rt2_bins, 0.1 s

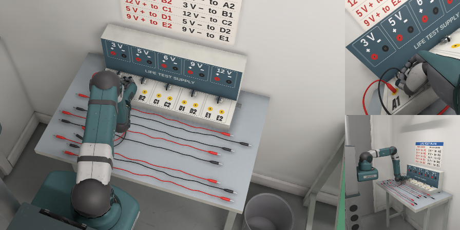R 670 237 70, 55 81 -21, 83 -56 1, 0, tips 19 37 104, 19 53 107, 7 44 67. Base. Camera -316 -374 1517, 52 20 -83, 36 -93 0

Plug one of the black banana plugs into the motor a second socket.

0 128 128 130 128 128 128 254 126 119 131 126 138 131 128 128 128 128 128 128
